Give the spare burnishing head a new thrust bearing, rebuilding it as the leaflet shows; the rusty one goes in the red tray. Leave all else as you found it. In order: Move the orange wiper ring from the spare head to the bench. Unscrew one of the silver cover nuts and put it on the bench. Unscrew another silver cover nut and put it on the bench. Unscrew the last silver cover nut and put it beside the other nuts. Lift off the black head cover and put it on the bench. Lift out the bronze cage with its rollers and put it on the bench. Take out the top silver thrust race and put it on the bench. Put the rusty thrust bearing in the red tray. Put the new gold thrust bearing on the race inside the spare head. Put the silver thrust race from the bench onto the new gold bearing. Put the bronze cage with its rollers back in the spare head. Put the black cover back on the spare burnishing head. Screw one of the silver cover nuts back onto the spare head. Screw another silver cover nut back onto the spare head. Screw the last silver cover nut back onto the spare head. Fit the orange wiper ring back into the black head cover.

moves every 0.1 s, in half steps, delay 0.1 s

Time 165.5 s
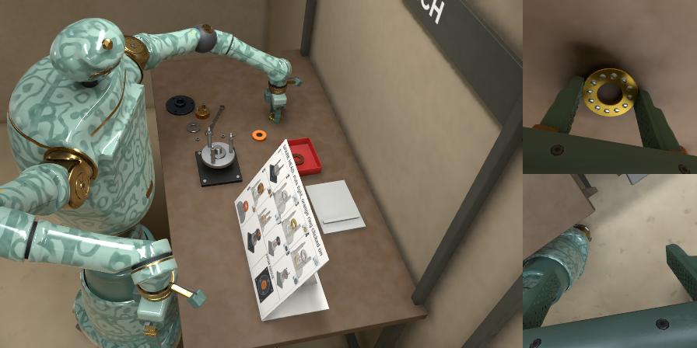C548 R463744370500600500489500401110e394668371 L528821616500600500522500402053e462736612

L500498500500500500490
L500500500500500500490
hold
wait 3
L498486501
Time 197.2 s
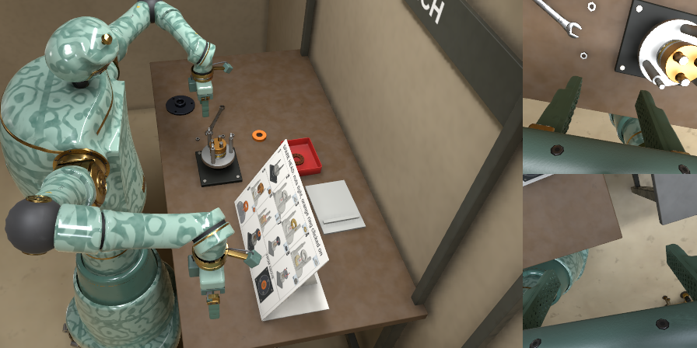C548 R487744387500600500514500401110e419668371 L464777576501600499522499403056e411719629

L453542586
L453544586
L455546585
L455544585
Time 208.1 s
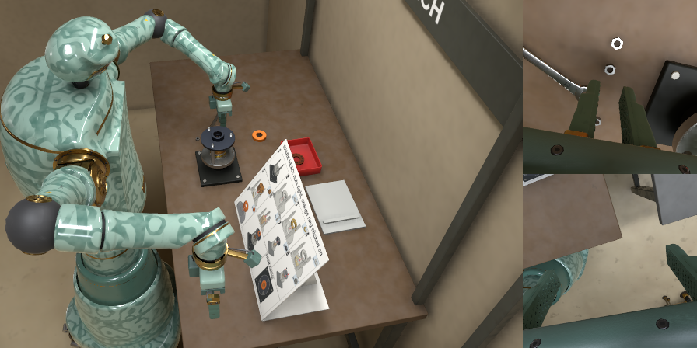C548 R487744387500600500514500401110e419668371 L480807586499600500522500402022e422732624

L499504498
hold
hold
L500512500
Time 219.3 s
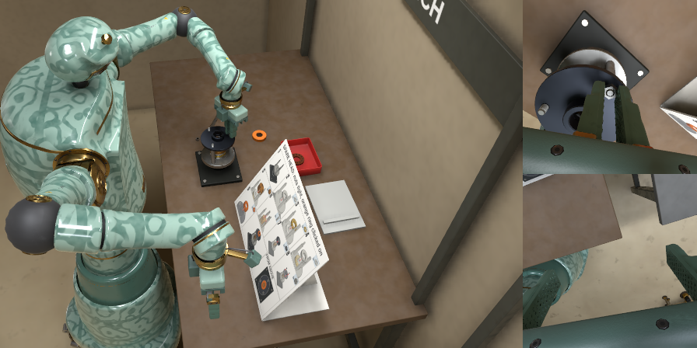C548 R487744387500600500514500401110e419668371 L489783550500600500570500428012e449718609

L500498500500508500497
L500498500500548500497
L500500500500592500497
L500500500498614501497
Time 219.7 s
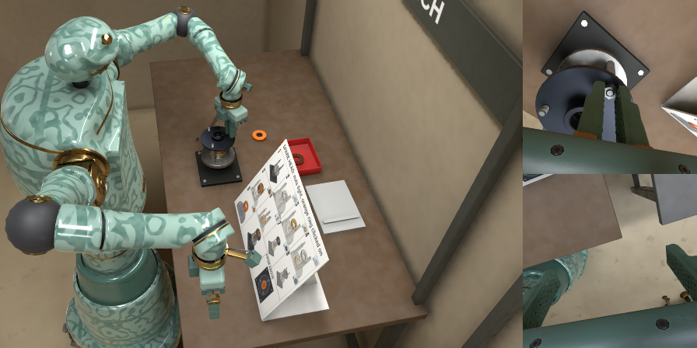C548 R487744387500600500514500401110e419668371 L489783550500600500551500414012e448720609

L500500500498618501497
L499500498500618500505
L499500498499618498500e496530500
L501498497499616498500
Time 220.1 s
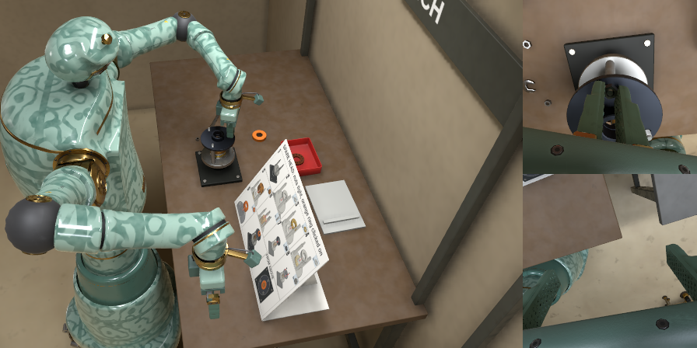C548 R487744387500600500514500401110e419668371 L489784550500600500467500406012e448725609

L501498497500616500500
L501498497500618500500
L501498497497618499500
L500498496497616499500
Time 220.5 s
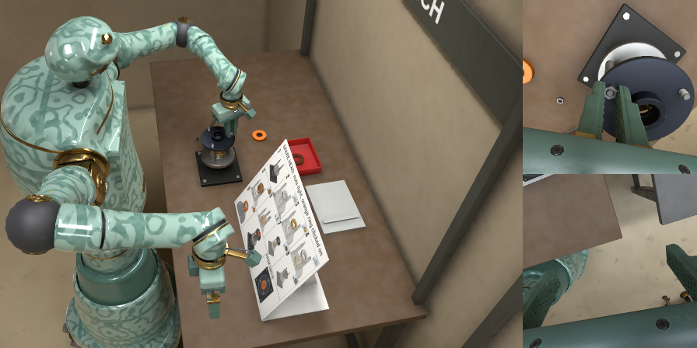C548 R487744387500600500514500401110e419668371 L489784550500600501406500465012e447730609

L498498496499616498500
L498498496500618500500e497530495
L498498496498618501500
L498498496497618499500
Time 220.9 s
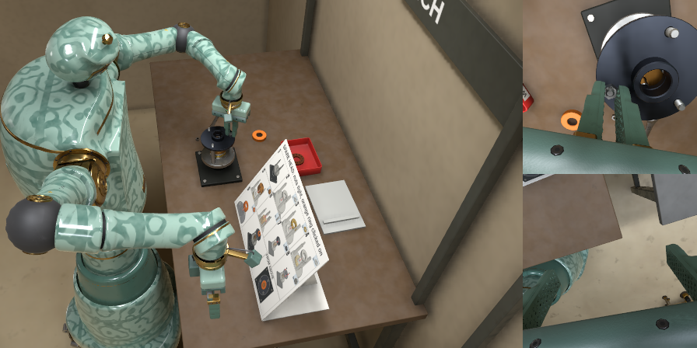C548 R487744387500600500514500401110e419668371 L490784550500600501413500549012e447736608

L498498496497616499500
L498498496500616500500
L498498496500618500500
L497498499497618499500e493534490
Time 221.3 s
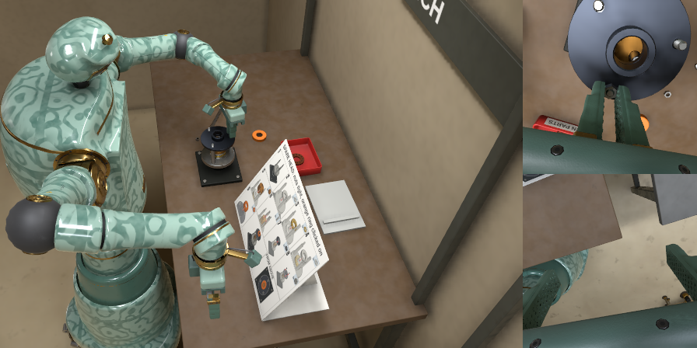C548 R487744387500600500514500401110e419668371 L490784550500600501481499598012e446740606

L497498499497616499500
L497498499500616500500
L497498499500618500500
L497498499500618500500e495534485
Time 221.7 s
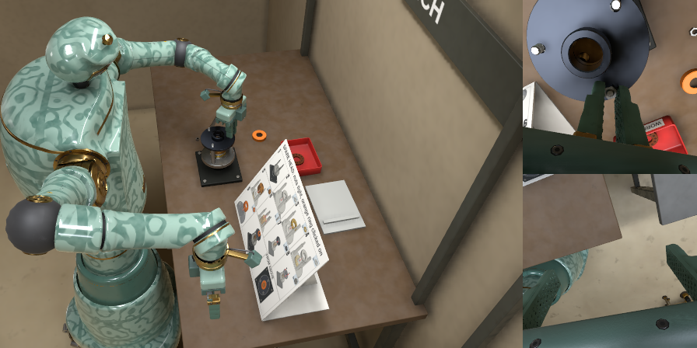C548 R487744387500600500514500401110e419668371 L490784550500600500563500577012e445747604

L499498498498608501500
L500498500498568501500
hold
hold
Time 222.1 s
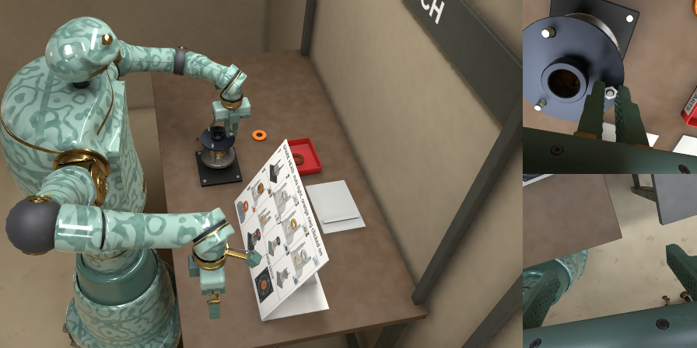C548 R487744387500600500514500401110e419668371 L489784550500600500597500525012e444751601

hold
L500498500499500498514
L500498500499500498508
L498500501500500500500
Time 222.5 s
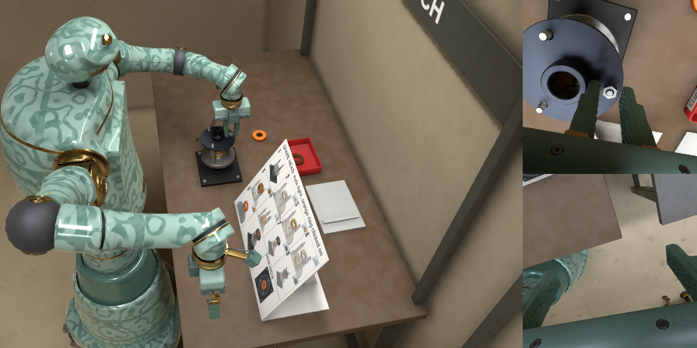C548 R487744387500600500514500401110e419668371 L490784550501600499597500525026e444752602

hold
L498500501500474500500
L500500500500428500500
L500498500501394502500
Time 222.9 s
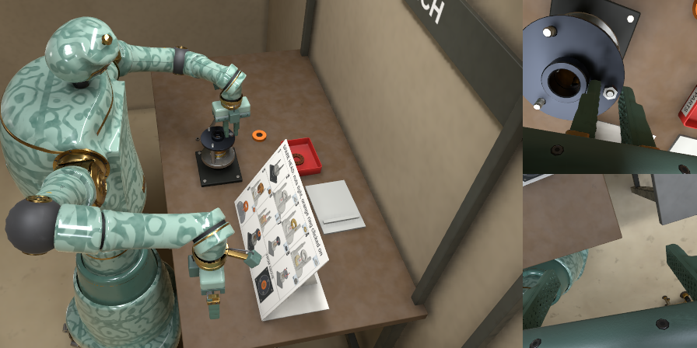C548 R487744387500600500514500401110e419668371 L489784550500600500588500547020e444750603

L499498498501384502500e505470511
L500498500500384500500
L497500499500384500500
L498500501500384500500
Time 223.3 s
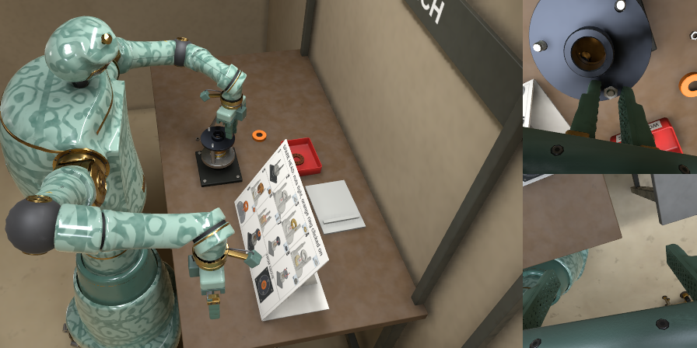C548 R487744387500600500514500401110e419668371 L489784550500600500521500598020e445743605

L500498500500382500500e504476509
L500498500500382500500
L498498501500384500500
L498498501500384500500
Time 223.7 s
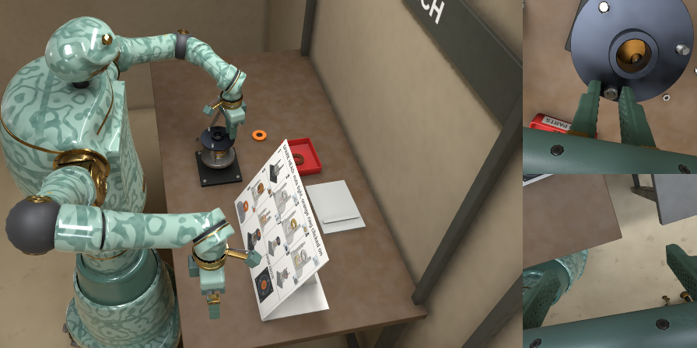C548 R487744387500600500514500401110e419668371 L489784550501600500438500579020e446737607

L498500501501384502500
L500500500501384502500e504480503
L500498500500384500500
L499498498500382500500
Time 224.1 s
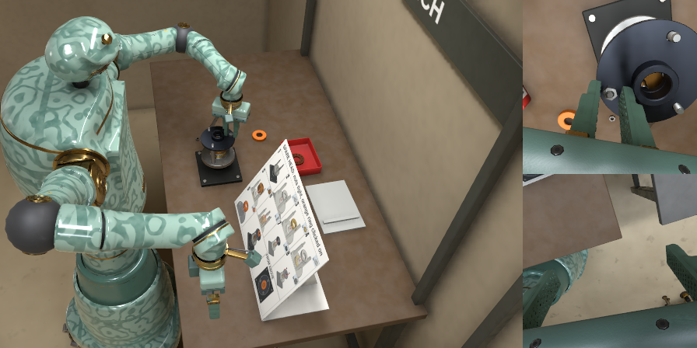C548 R487744387500600500514500401110e419668371 L490784550500600500400500504020e447732608

L497500499500382500500
L498500501500384500500
L500498500500384500500
L500498500500384500500
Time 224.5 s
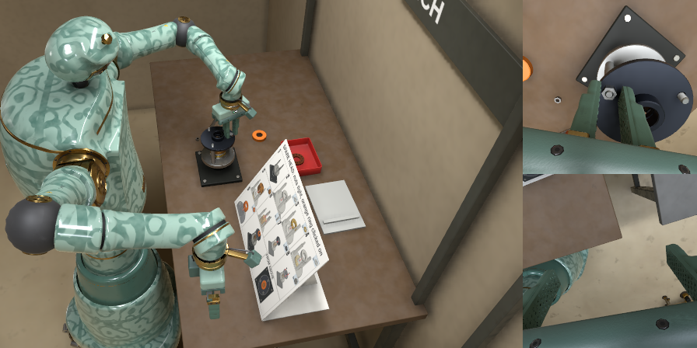C548 R487744387500600500514500401110e419668371 L489784550501600500433501426020e448726609

L500498500500384500500e503484501
L498498501500382500500
L498500501498382501500
L500498500500384500500
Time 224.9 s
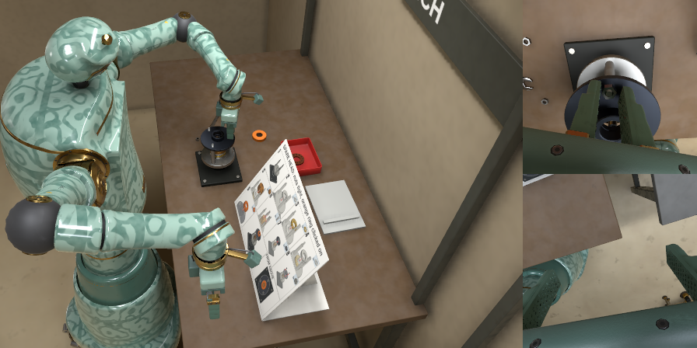C548 R487744387500600500514500401110e419668371 L489784550500600500514500401020e448722609

L500500500500384500500
L499500498500410500489
L498498501500456500500
L498498501500488500500
